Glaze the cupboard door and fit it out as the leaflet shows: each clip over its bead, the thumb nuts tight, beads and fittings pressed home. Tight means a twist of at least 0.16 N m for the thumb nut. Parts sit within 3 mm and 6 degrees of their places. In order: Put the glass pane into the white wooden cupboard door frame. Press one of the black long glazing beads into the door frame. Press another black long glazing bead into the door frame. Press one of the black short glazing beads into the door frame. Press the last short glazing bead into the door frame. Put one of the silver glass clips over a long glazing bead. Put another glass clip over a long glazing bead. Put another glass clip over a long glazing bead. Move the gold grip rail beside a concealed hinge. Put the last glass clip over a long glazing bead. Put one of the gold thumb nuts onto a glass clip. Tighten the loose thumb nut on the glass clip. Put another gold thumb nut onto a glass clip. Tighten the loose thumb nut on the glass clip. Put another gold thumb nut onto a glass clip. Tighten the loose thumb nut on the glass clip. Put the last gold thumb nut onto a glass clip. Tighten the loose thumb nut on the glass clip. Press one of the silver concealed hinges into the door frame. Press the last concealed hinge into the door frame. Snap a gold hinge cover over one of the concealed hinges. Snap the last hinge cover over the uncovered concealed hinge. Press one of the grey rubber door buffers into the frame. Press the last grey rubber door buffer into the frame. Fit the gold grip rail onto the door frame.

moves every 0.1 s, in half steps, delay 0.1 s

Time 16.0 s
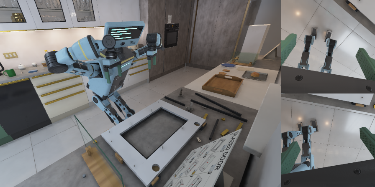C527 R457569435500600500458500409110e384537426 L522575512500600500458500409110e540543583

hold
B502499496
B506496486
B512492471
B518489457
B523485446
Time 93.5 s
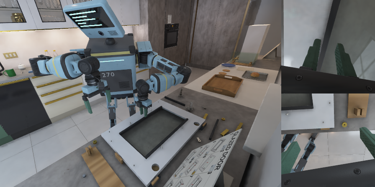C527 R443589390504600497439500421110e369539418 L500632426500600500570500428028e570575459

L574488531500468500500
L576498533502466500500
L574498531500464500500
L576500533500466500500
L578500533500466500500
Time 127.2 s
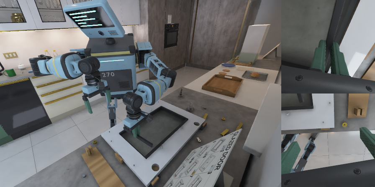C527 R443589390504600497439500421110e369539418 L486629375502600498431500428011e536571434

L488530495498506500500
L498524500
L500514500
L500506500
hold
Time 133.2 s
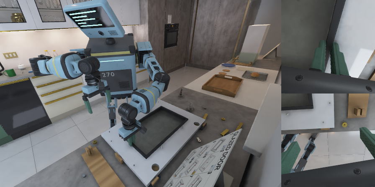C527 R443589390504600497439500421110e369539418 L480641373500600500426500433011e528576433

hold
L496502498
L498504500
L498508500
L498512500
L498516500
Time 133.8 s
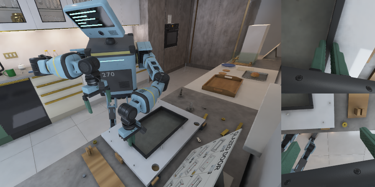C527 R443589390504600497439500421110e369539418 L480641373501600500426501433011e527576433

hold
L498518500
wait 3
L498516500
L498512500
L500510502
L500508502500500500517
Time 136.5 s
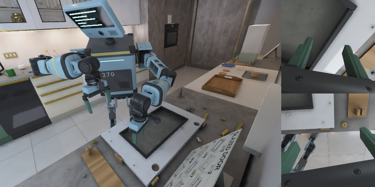C527 R443589390504600497439500421110e369539418 L491626368489599498452493413055e537571434

L533482488501466512500
L535482487501468512500
L535480485501468512500
L535480485501466512500
L533480486499466512500
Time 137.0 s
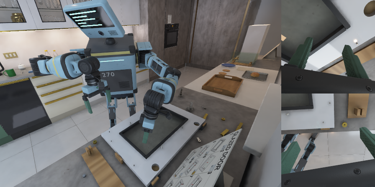C527 R443589390504600497439500421110e369539418 L500621365479598494482490402055e544570437

L533480486501466512500
L535480485501468512500
L535480483501468512500
L537482483501466512500
L535482485501466512500
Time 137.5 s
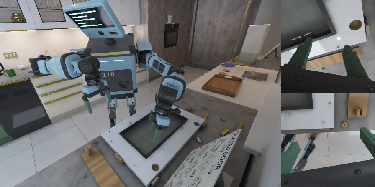C527 R443589390504600497439500421110e369539418 L509615361471595487515491402055e550569440

L535482485501466512500
L535480485501466512500
L537480485499468512500
L535480485499468512500
L533482486501468510500
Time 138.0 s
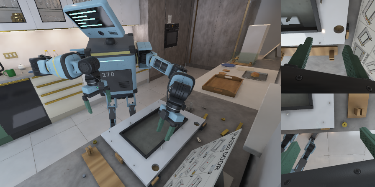C527 R443589390504600497439500421110e369539418 L519610357466591477545494411055e556569444

L529482486501470510500
L525484488501474508500
L521490490500482506500
L518492493500488504500
L510494495500492504500
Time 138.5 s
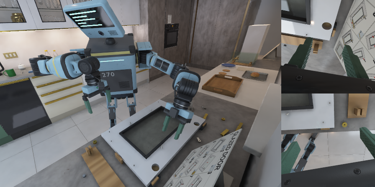C527 R443589390504600497439500421110e369539418 L526606354465589469565499424055e559568446

L504498498500494502500
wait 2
L500500500
hold
L502500502500500500471
L517508511504492498500
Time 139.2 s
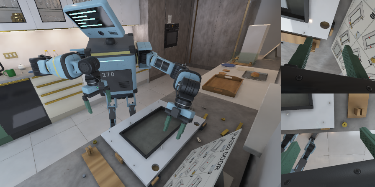C527 R443589390504600497439500421110e369539418 L527605353465588468567500426055e559567446

L536516522510484497500
L554522532514478495500
L563526540516474495500
L569530545518472493500
L568528547520472493500
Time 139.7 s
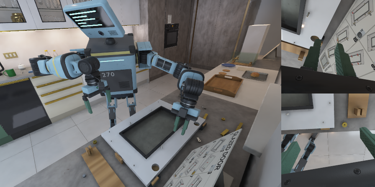C527 R443589390504600497439500421110e369539418 L539611361474593472580505440026e565568451

L570526547520470493500
L569528545520470495500
L569530543518470495500
L567530539518472493500
L565534538518472493500
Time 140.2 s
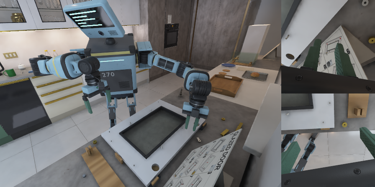C527 R443589390504600497439500421110e369539418 L558618373486598483593508465026e571568459

L559542534518470493500
L554558526517468491500
L545570517515470491500
L534574506512474493500
L524568498508478493500
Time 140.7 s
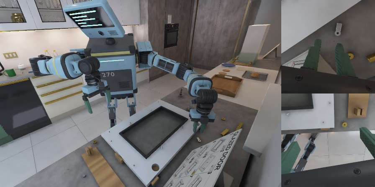C527 R443589390504600497439500421110e369539418 L572633380495600496600504493026e572571460

L514554497506484494500
L508536497504488496500
L506522498
L506514500500496498500
hold
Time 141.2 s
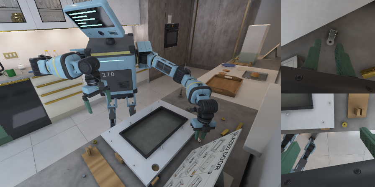C527 R443589390504600497439500421110e369539418 L576644380499600500600501505026e566575455

hold
hold
L500508500
L502516500500502500500
L502524500502504500500
L504524500500504500500
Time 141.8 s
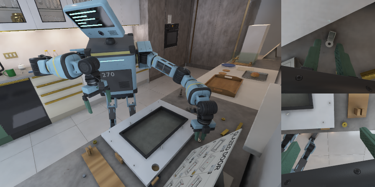C527 R443589390504600497439500421110e369539418 L576646380500600500600500505026e565576455

L502520498
L502512500500502500500
hold
hold
hold
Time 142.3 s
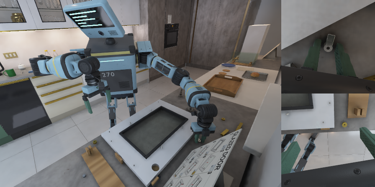C527 R443589390504600497439500421110e369539418 L576650380500600500600500503026e563578454

L500500500500500500494
hold
L500500500500500500494
hold
L500500500500500500495
hold
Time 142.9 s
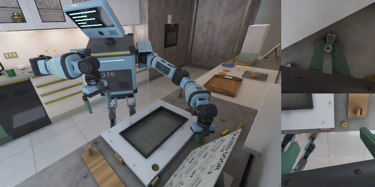C527 R443589390504600497439500421110e369539418 L576650380500600500600500503015e563578454

L500500500500500500495
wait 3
L500474500500498500500
L496450500500496500500
L478432498500488500500
L454432495500480500500
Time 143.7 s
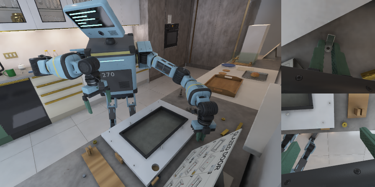C527 R443589390504600497439500421110e369539418 L576645380500600500600500504014e566576455

L431442491500474500500
L417460488502470500500
L407472485502468500500
L406480481500466500500
L404486479500466500500
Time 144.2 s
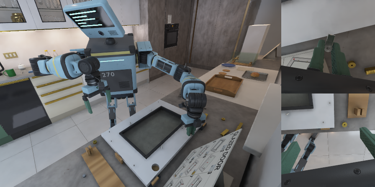C527 R443589390504600497439500421110e369539418 L558632377500600500596500528014e566572454

L404490477500466502500
L406498475500468502500
L408504470500470500500
L418510470500474500500
L434510471500480500500
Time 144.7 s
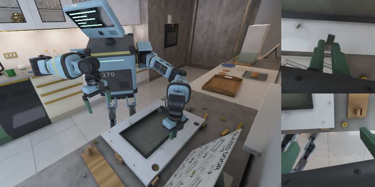C527 R443589390504600497439500421110e369539418 L532630370500600500583500556014e554574444

L454508477500486500500
L467506482498490500500
L479504489498492500500
L488502495
L496500496
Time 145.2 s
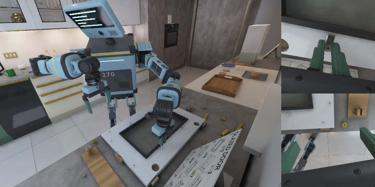C527 R443589390504600497439500421110e369539418 L520632365500600500575500567014e544575438

hold
L500500500
hold
L500502502
L500504502
L500508504
